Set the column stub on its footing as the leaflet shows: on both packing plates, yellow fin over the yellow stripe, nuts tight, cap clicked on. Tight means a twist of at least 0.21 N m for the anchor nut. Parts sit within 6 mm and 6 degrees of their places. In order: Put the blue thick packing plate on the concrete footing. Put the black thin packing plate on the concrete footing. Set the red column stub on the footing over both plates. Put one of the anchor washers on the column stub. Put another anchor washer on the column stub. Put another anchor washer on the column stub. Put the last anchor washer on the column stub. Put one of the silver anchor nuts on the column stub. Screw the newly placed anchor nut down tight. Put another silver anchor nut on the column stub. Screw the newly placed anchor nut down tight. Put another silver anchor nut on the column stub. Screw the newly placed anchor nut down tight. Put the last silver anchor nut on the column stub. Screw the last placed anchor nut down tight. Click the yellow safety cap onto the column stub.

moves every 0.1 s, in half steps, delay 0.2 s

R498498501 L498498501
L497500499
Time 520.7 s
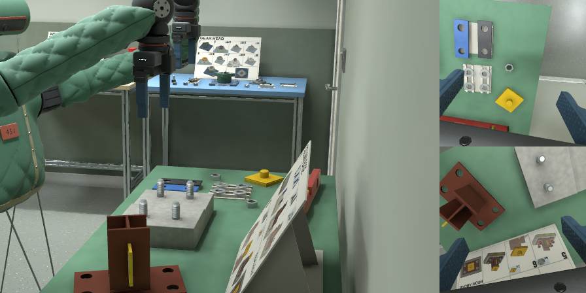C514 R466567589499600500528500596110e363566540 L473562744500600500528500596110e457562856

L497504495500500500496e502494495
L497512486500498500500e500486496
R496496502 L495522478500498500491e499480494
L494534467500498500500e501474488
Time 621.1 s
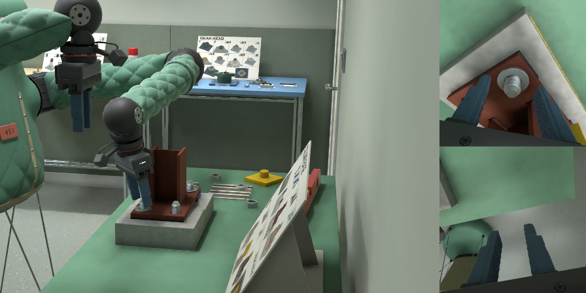C514 R434569555501600500486500401028e320561531 L455627616517598512445500583052e472560734

L497434499
L497422499
L498412501
L503406510
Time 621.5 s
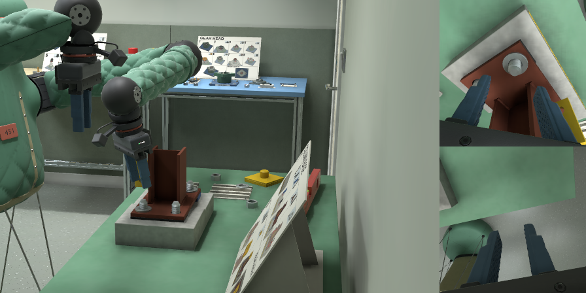C514 R434569555501600500486500401028e320561531 L455614615517598512445500583052e470554734

L511404521
L527428549
L540456574500502500500
L549484587500506500500e524502573
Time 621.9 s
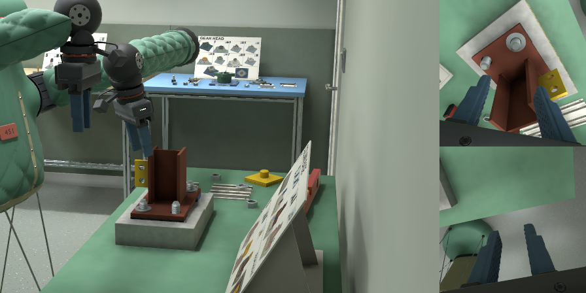C514 R434569555501600500486500401028e320561531 L457595618517598511445500583052e468545736

L550496589500510500500e523508576
L549500587500514500500e521514577
L548500586500518500500
L547496588500518500500
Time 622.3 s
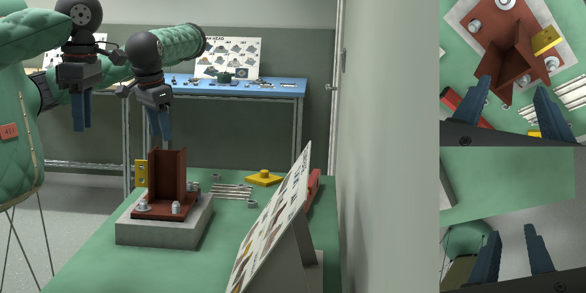C514 R434569556501600500486500401028e320560531 L467592636518598510450500586052e472543754

L548498590502518499500
L549502587502518499500
L551510586500518500500
L551522582501518502500
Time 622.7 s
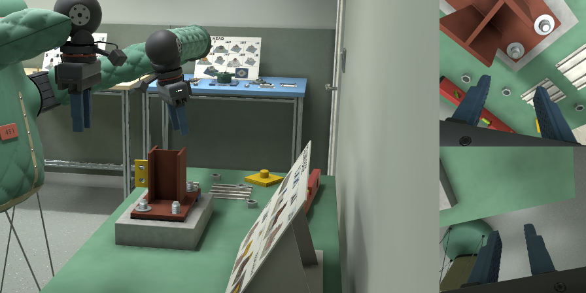C514 R434569555501600500486500401028e319561531 L478593654520598508462500593052e476546774

L551534577501516502500e506534569
L549546574500518500500
L549550574500518500500
L548554572500518500500
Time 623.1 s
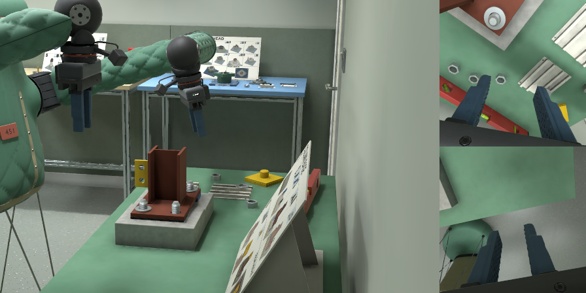C514 R434569555501600500486500401028e319561531 L489599671520598505475500597052e477551793

L548554572500518500503
L547552570500518500500
L548552568500518500500e494538555
L548550568499518498500
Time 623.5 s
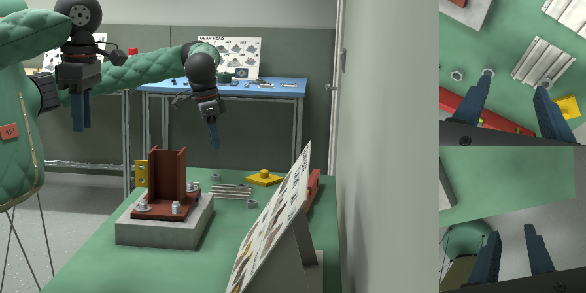C514 R434569555501600500486500401028e319561531 L500611687520598502489500599052e477561810

L546548569499516498500
L543548568500516500500
L543546563500518500500
L537544551500516500500
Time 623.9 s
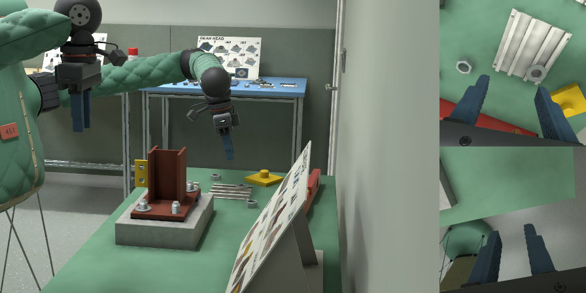C514 R434569555501600500486500401028e319561531 L510623701521598500502500600055e474568825

L531542543500514500500
L518540527500510500500
L508540516
L502536508e504514494
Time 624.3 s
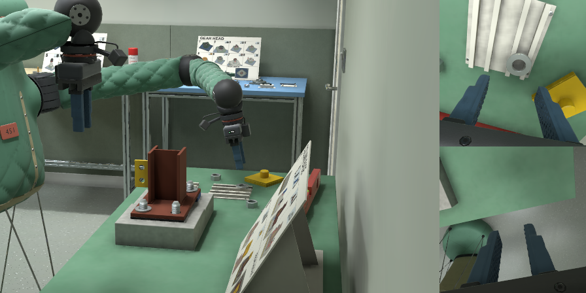C514 R434569555501600500486500401028e319561531 L517633711520598497513500599055e471575834

L499528503e505508488
L498516501e507514487
L498508501500502500500e507512487
L499504503
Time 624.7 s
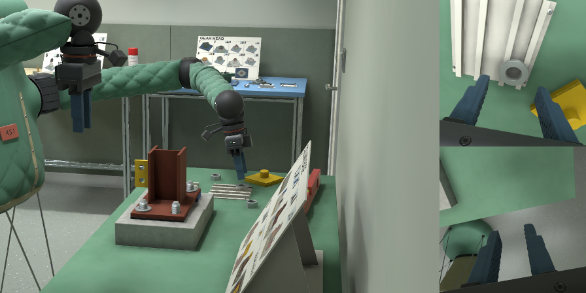C514 R434569555501600500486500401028e319562531 L518640712520598497514500599055e471578836

hold
hold
hold
L499506503499500498496
L501516502
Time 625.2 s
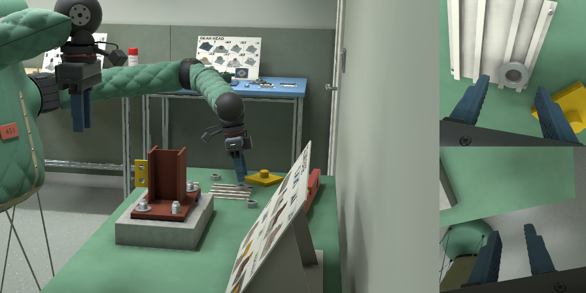C514 R434569555501600500486500401028e319561531 L518641712520598497515500599055e471579836

L501522502
L501524502500498500500
L499524503
L499518503
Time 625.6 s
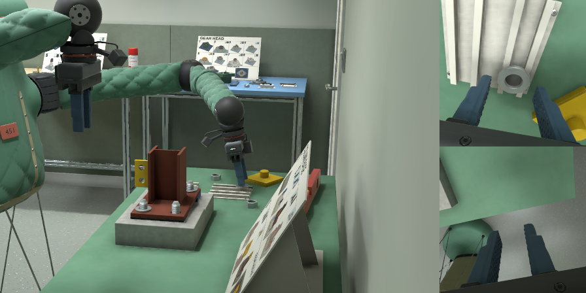C514 R434569555501600500486500401028e319561531 L519645712521598497515500599051e471580836

L499508503
hold
hold
L499496503500500500495
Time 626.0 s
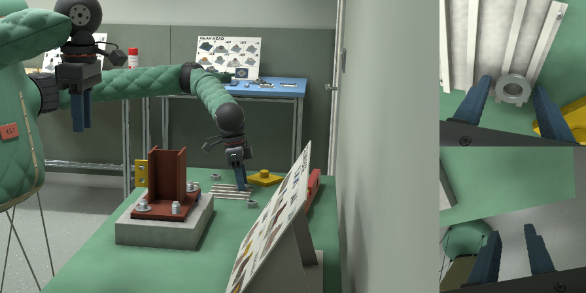C514 R434569555501600500486500401028e319561531 L519649712521598497514500599051e471582835

hold
hold
hold
L498498501500500500460
L498498501500500500460
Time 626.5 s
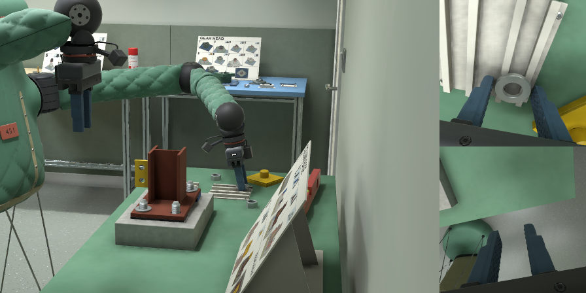C514 R434569555501600500486500401028e319561531 L519649712521598497514500599046e471582835

L497498504500500500490
L497498504500500500490
L499498503500500500490
hold
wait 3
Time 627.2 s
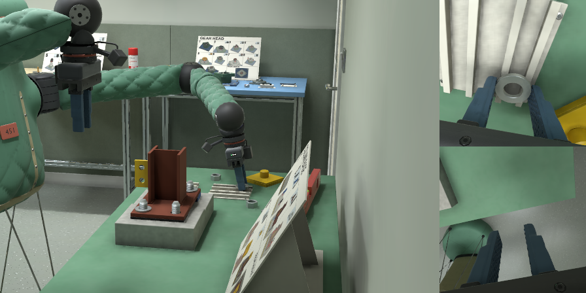C514 R434569555501600500486500401028e319561531 L519649712520598497514500599039e471582835

L499496503
L498494501
hold
L496492502
L497486504
L498478505
L499470503
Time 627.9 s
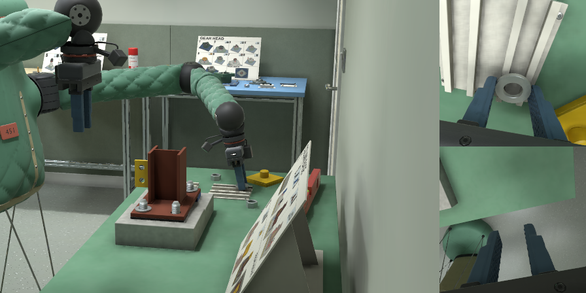C514 R434569555501600500486500401028e319561531 L519648712520598498514500599039e471582835

L498466501
L497458499500496500500
L495452496500492500500
L491446487500486500500
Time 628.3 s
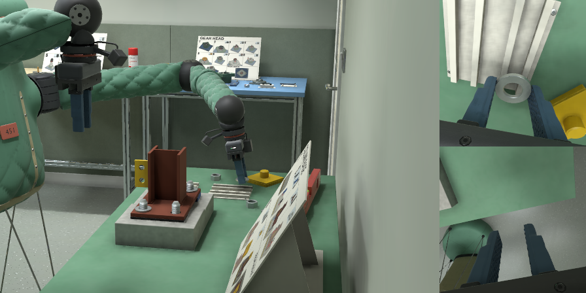C514 R434569555501600500486500401028e319561531 L519643712520598497514500599039e471580836

L486444476500484500500e512470462
L480446465500484500500
L477446455499482498500
L474450448500482500500
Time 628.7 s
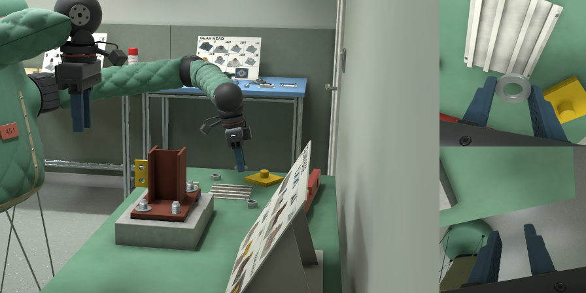C514 R434569555501600500486500401028e319561531 L517632709521598499505500600039e472575832

L473450442500482500500
L470448441500482500500
L469450444500482500500
L469450444499482498500
